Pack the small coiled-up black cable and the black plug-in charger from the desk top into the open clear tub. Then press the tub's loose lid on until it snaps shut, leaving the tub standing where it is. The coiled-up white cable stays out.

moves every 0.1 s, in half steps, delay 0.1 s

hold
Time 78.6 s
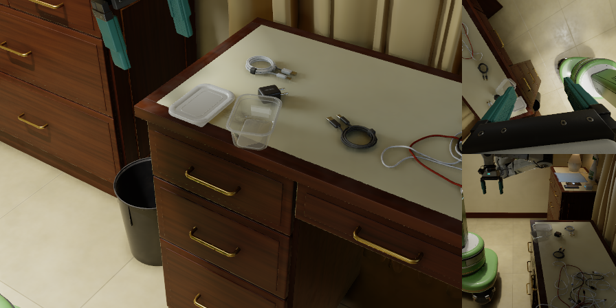C538 R472602442517599498424512437094e489557524

hold
R496504499501502502500
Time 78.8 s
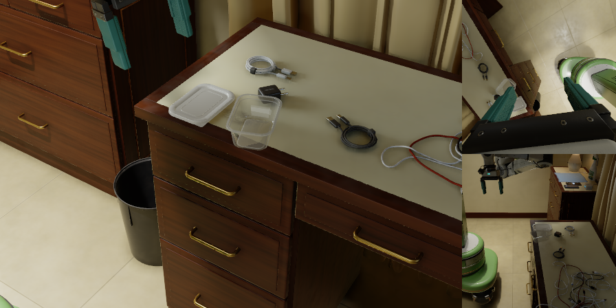C538 R472602442517599498424512437094e489557524

R492510500500504508500e499500504
R487516499499506513500e498500509
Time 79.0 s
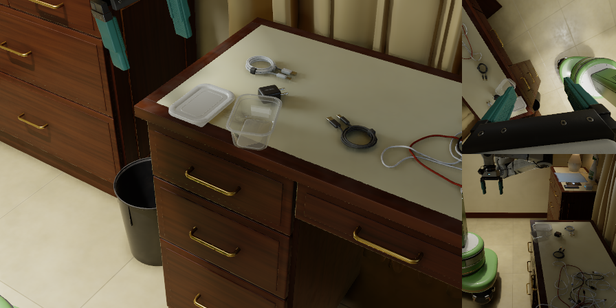C538 R472603442516599498423511437094e489557524

R481522499499508519500e497500513
R475528499498512523500e498502515
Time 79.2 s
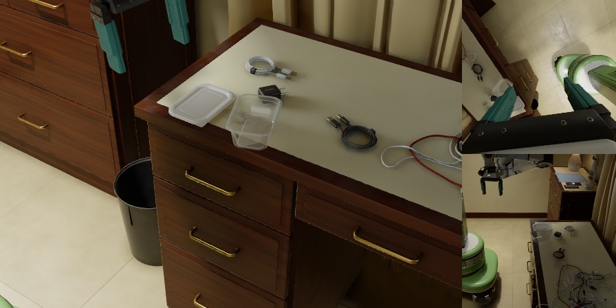C538 R470605442510599497421507439094e489557525

R470530498495512528500e497502519
R465532495492512533500e496502522
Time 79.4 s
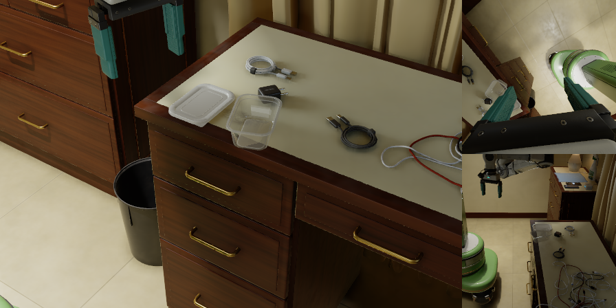C538 R467608442501600496418499443094e488557526

R463532493489512536500e494502524
R460528490484512540500e493504527
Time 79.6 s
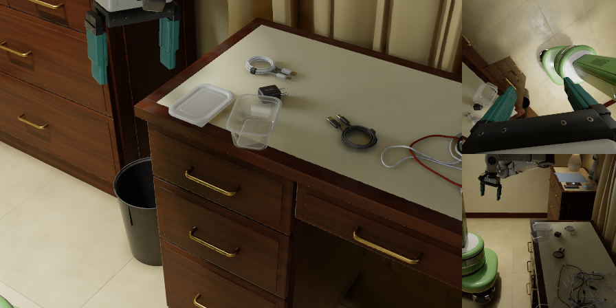C538 R464611441488599494416487447094e488557528

R459524486478510541500e492504531
R462520481474506542500e492504533
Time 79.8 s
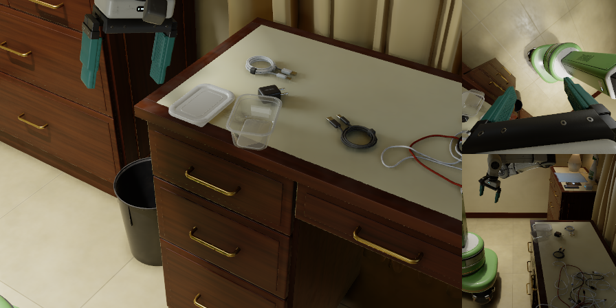C538 R459614440474596488417471452094e487557531

R468512475468500542500e490504534
R479506468463494539500e489504536
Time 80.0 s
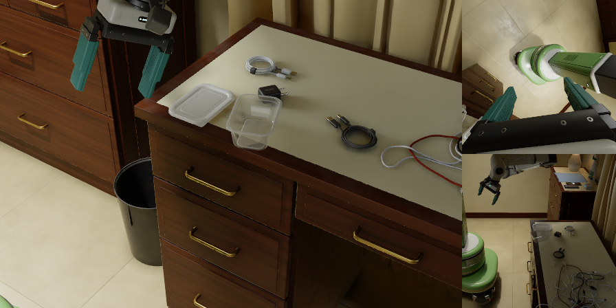C538 R455616438459589480422454457094e487558534

R494500464458486536500e488508539
R512494461454478531500e484506542
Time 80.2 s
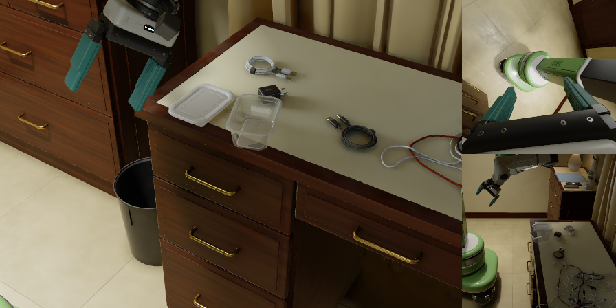C538 R454617434448579466431439462094e485558538

R533492460451470526500e482504542
R558494462451462517500e482506542
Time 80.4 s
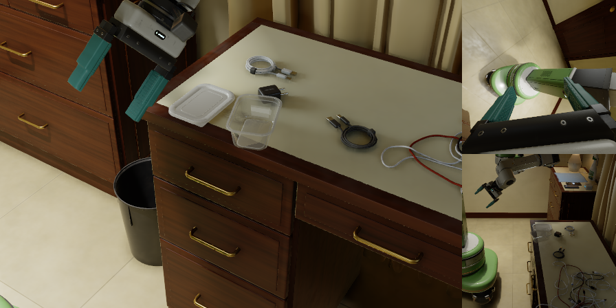C538 R456616430444566449441426468094e484559542

R583498471455454508500e480506543
R608504485459444501500e477506546
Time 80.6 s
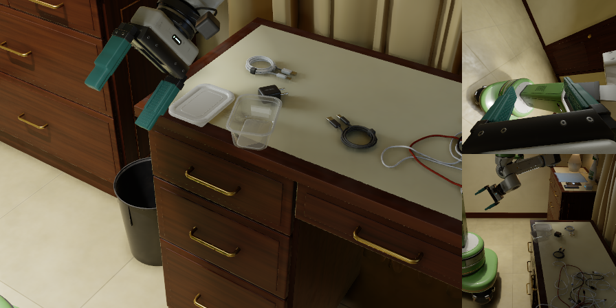C538 R463616426450552431450418474094e482559546

R627514501467438494500e477504544
R643526524476432488500e476504542
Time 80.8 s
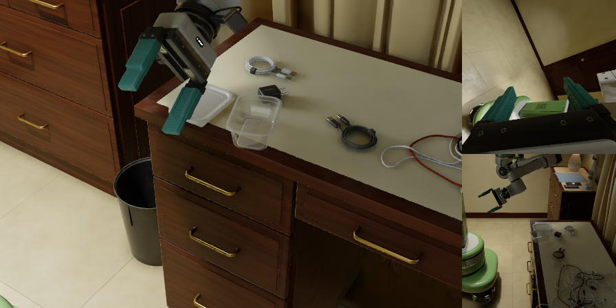C538 R475617425466542416455414476094e480560550

R652538550487430481500e474504540
R654552579498428478500e472502541
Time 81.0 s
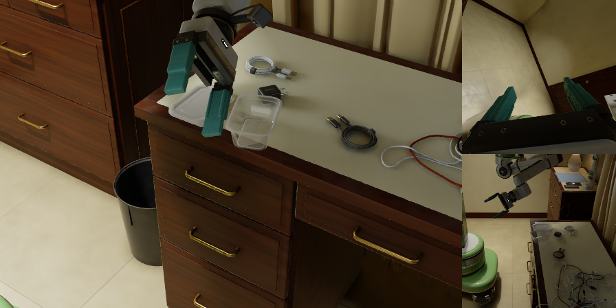C538 R490620428490536407457414471094e478560555

R648564603508426477500e473502536
R634572628519428478500e473502536
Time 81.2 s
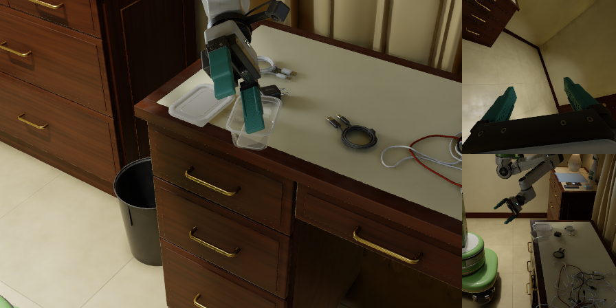C538 R506626437517536408459418460094e475561559

R615578649528432482500e472502534
R595582667538436486500e473500530
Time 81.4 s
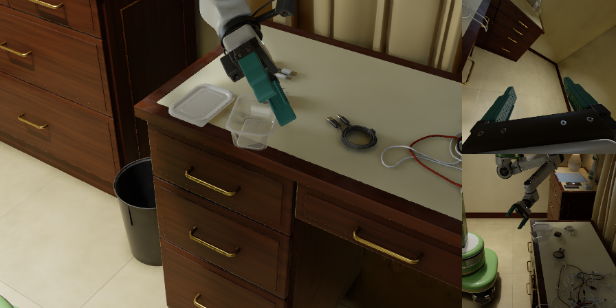C538 R520633452542541419466424444094e472562563

R572580675543440490500e474502528
R548576678546444494500e476502525
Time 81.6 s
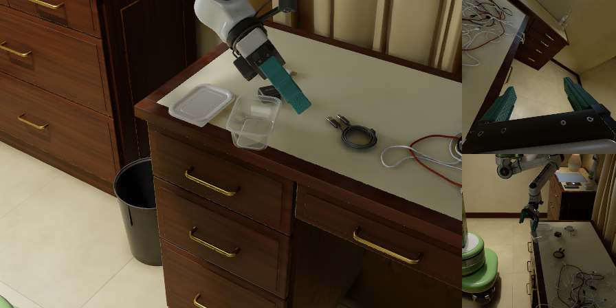C538 R529642470561548437477435428094e469562567

R523572676548450500500e477502523
R502564669547458506500e478502518
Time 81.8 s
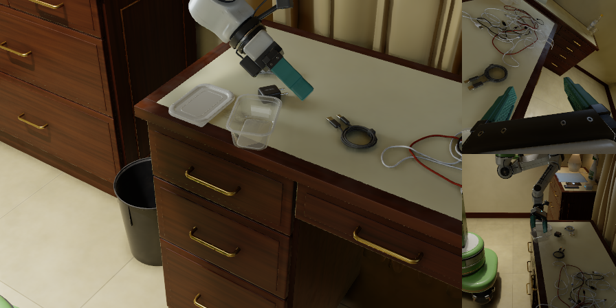C538 R533650488572556459491448415094e466562570

R488554656546462508500e480500518
R478546641542468511500e481502515
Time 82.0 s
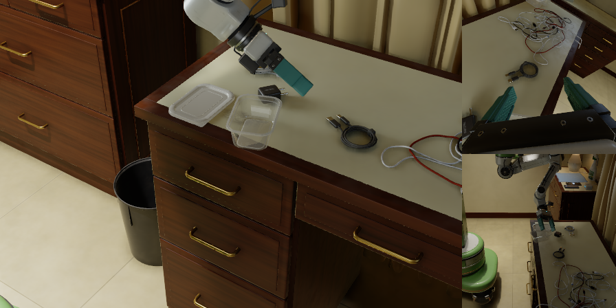C538 R533657506575563480506463407094e463562572

R469538622539472512500e487500512
R467530606532476512500e487500512
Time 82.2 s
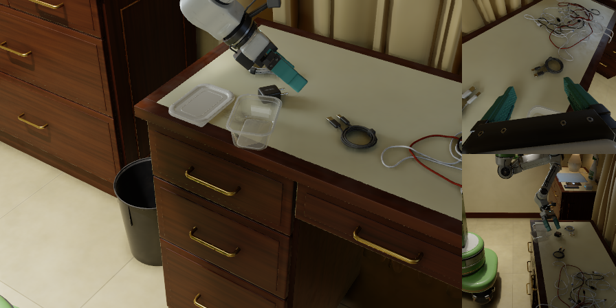C538 R530661521573568498517478404094e461563574

R469522583526482512500e490500509
R472516566520486511500e491500506
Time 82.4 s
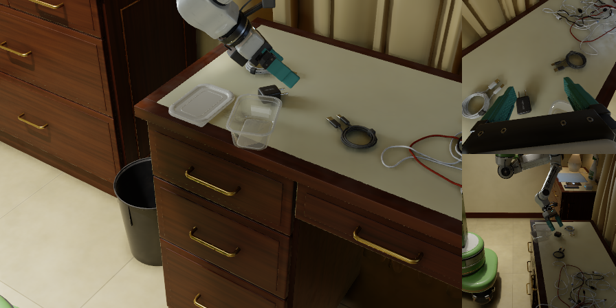C538 R526664531570570511526489404094e459563576

R479510545515490508500e495500503
R486506526509494504500
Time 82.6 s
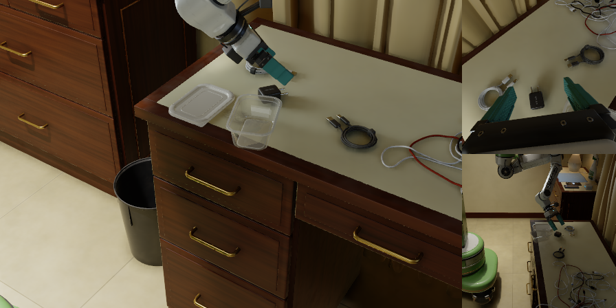C538 R524666538567572519530497405094e458563577

hold
hold
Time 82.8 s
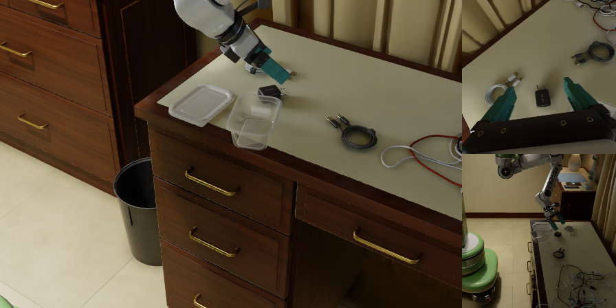C538 R522666540566572522532500405094e458563577

hold
hold
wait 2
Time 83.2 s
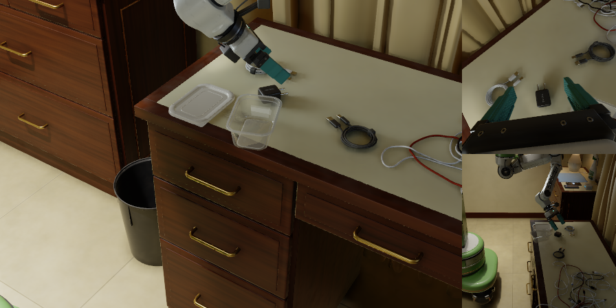C538 R523666540566572522532500405094e458563577

hold
R500506500500500500460e500514506
R499514498e497528513
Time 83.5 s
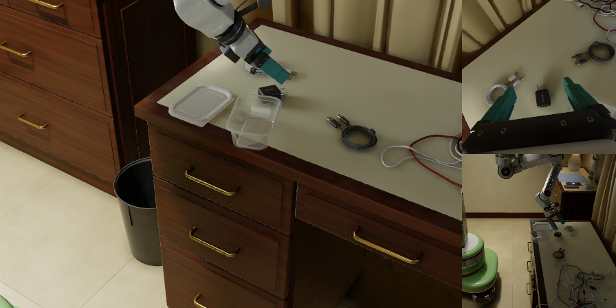C538 R523666539566572522532500405094e458563577

R499522498500498500500e500538515
R500524500e501542512
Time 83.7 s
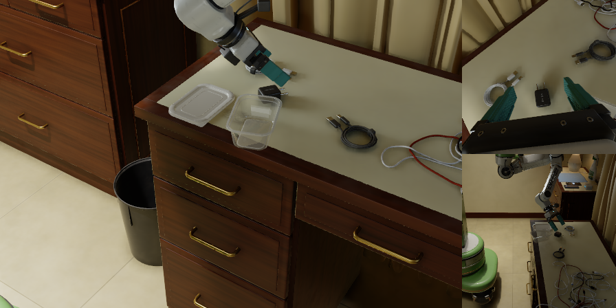C538 R523668539566572522532500405094e458566578

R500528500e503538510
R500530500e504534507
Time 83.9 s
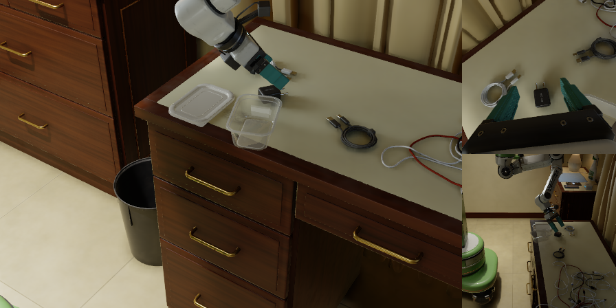C538 R523671539566572522533500405077e458570580

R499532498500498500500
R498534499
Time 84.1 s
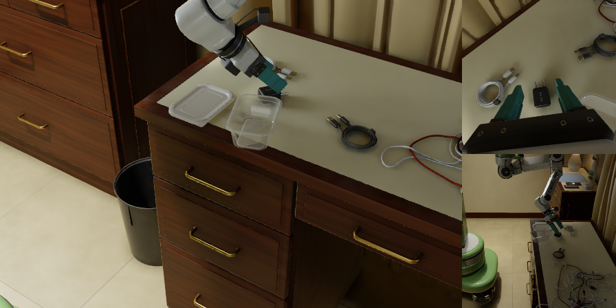C538 R523674539565572523533500406059e458574580

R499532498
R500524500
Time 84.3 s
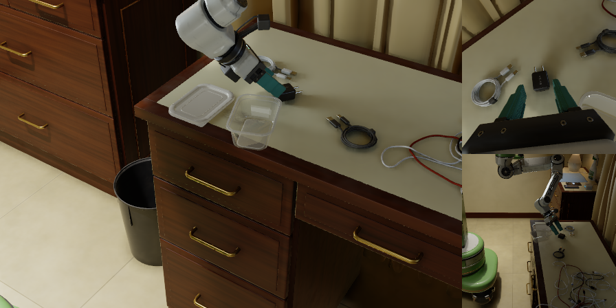C538 R522678539565572523534500406054e459577581

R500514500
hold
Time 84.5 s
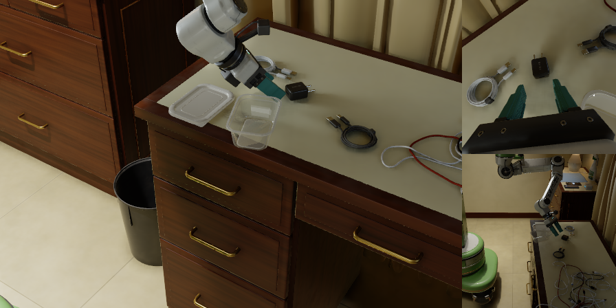C538 R523681539565572523533500406054e460580581

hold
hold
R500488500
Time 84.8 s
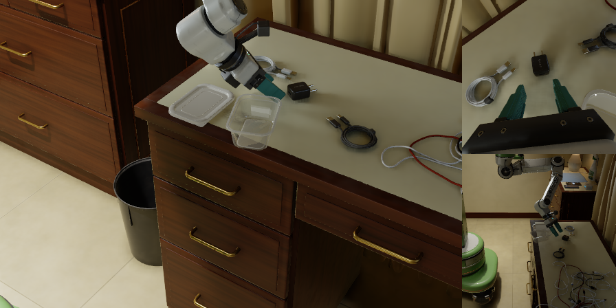C538 R523681539565572523533500406054e460581581

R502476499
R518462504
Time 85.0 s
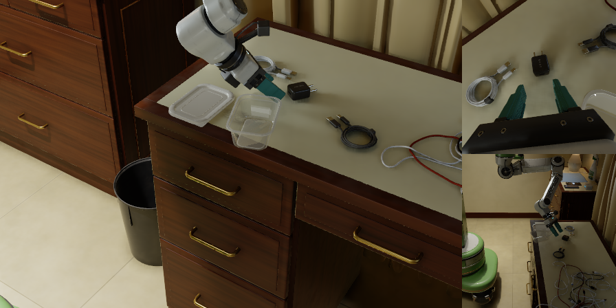C538 R523680539565572523533500406054e460580581

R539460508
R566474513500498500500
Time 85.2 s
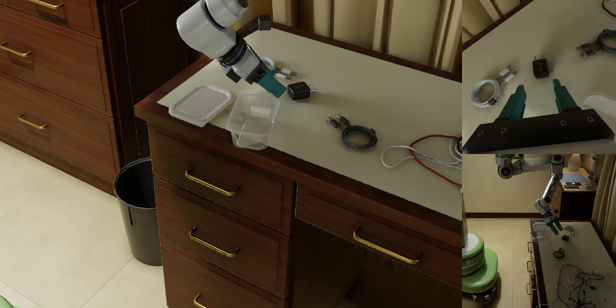C538 R524676540565572523533500406054e459577580

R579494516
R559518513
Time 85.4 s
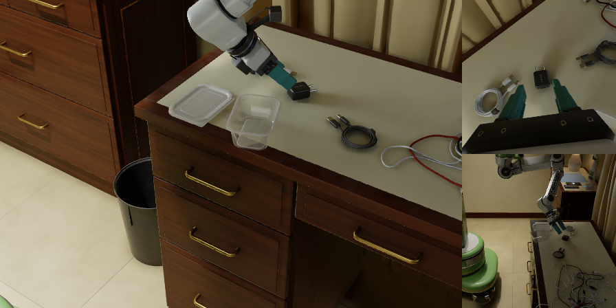C538 R530673541565572523534500406054e461574579

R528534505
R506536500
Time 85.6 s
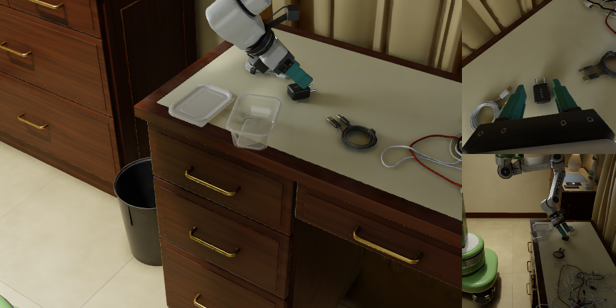C538 R538675542565572524534500406054e463575577

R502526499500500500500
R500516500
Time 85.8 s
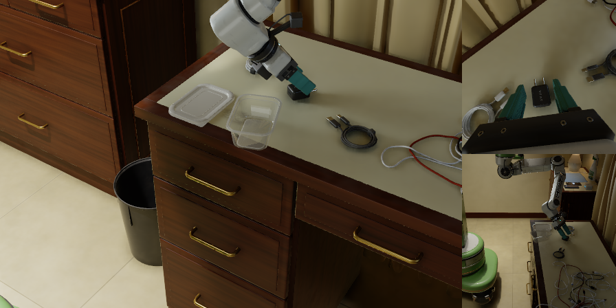C538 R539679542565572524534500406054e464579577

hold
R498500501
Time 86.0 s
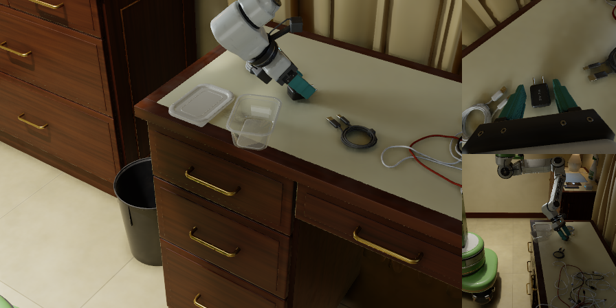C538 R539681542565572524534500406054e465581577

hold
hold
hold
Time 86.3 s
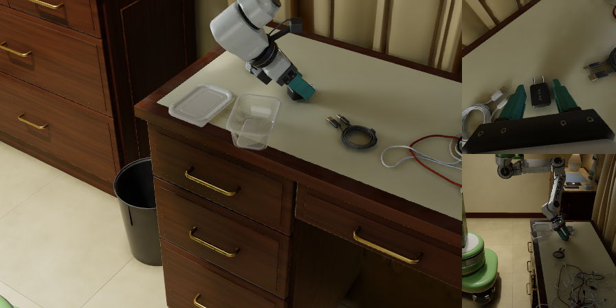C538 R539681543565572524534500406054e465581577

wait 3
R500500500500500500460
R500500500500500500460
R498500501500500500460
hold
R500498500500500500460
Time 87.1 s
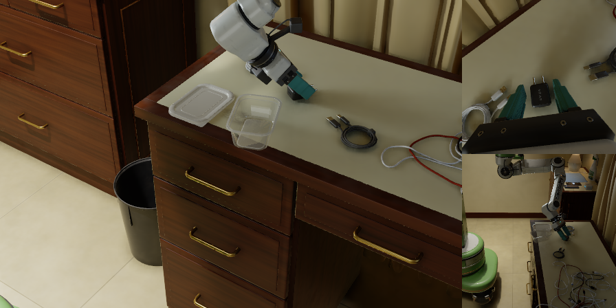C538 R539681543565572524534500406051e465581577

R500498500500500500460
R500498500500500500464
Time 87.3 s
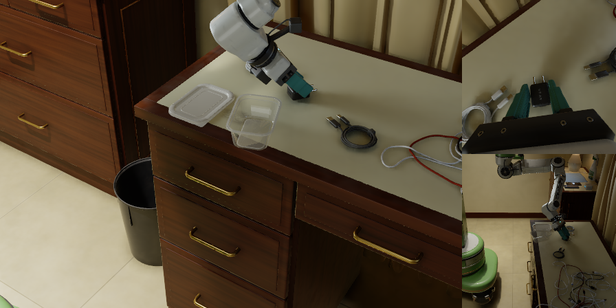C538 R538681543565572524534500406036e465581577

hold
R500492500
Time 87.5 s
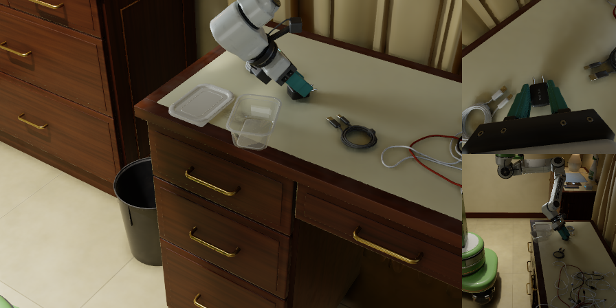C538 R538681543565572524534500406034e465581577

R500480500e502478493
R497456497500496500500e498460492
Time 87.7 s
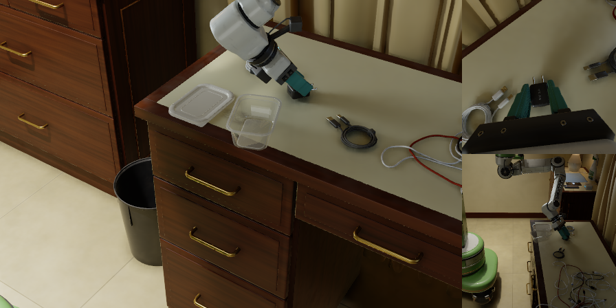C538 R538680543565572524534500406034e464580577

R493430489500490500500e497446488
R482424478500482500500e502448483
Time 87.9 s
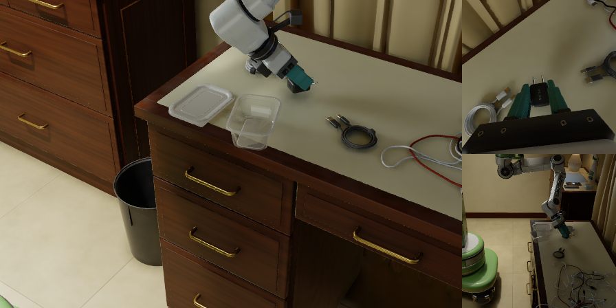C538 R538674542564572525536500407034e464576576

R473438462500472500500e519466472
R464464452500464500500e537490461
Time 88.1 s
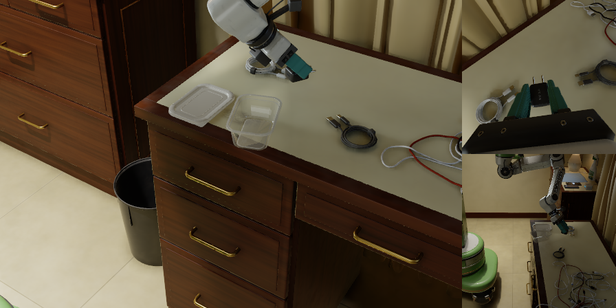C538 R536666539562572530543500410034e464570575

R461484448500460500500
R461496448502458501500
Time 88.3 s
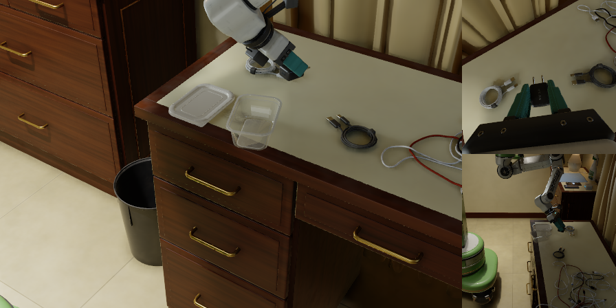C538 R532663534558572538555499417034e467569571

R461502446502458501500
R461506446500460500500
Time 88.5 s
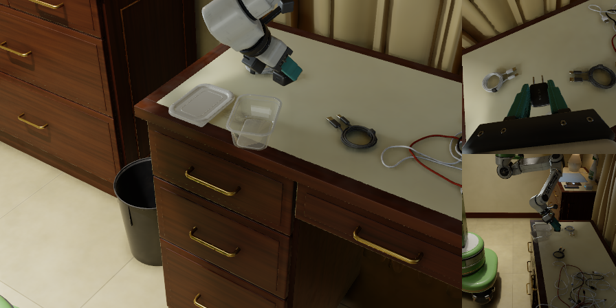C538 R528663529551572546567500426034e473571566

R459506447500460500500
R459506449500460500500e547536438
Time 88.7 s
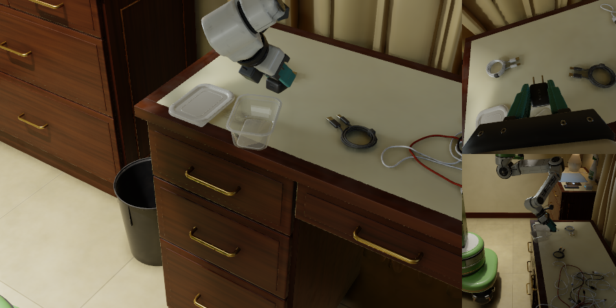C538 R524664523544572553577500436034e478575561

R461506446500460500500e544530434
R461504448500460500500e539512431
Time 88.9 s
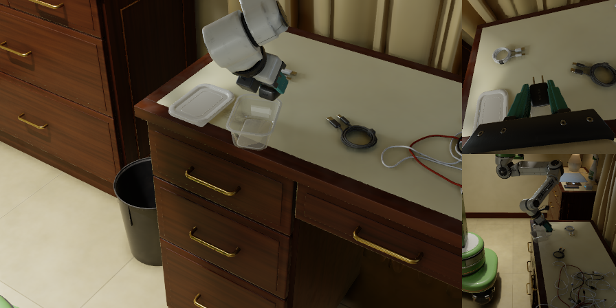C538 R519664518536572559586500448034e483579555

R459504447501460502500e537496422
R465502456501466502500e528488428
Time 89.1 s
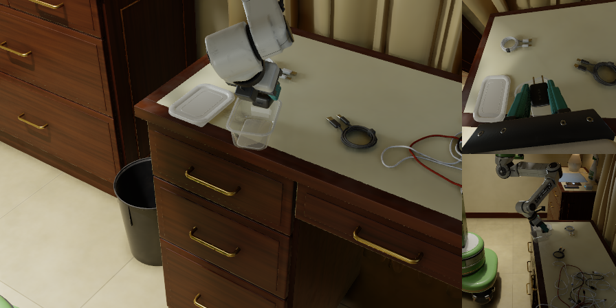C538 R515665512527572563592500461034e488581547

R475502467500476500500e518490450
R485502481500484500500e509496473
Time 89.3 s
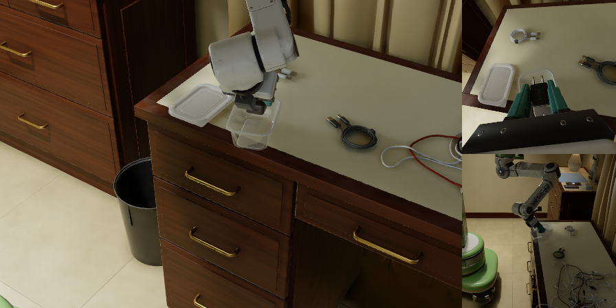C538 R512665508519572566596500472034e491579539

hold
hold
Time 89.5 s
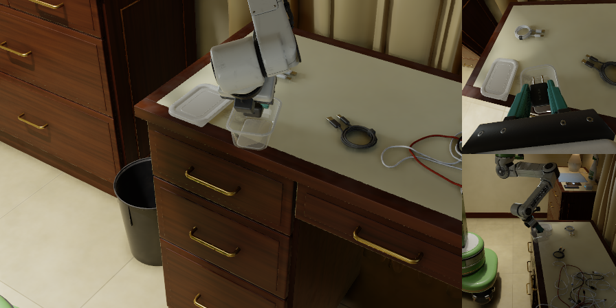C538 R510665506516572567597500477034e492579536

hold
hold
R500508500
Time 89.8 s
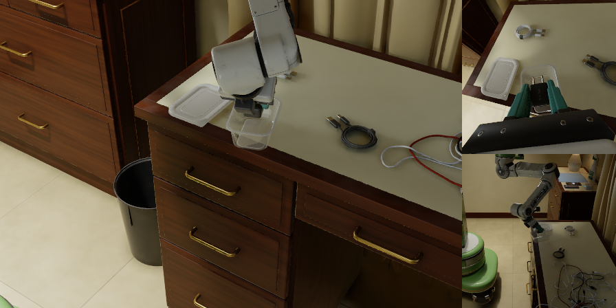C538 R510665506516572567597500477034e492579536

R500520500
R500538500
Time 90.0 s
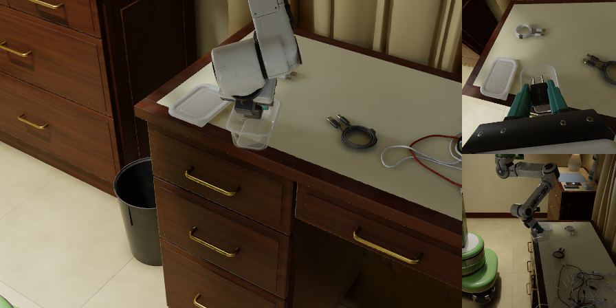C538 R510667506516572567597500477034e492579536

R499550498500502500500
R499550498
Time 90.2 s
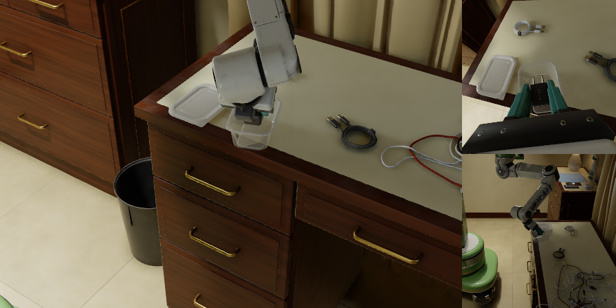C538 R510671506516572567597500477034e493582535

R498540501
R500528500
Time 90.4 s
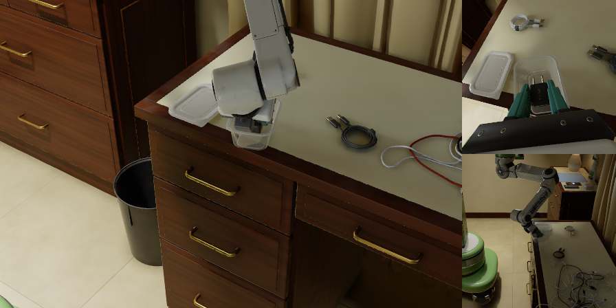C538 R510676506516572567597500476034e493587534

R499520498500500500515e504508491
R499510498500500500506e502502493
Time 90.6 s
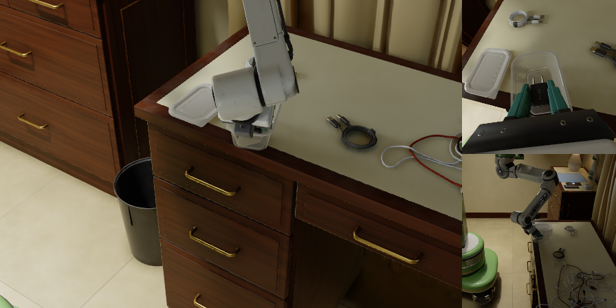C538 R510679506516572567597500476034e494589534

R500504500
hold
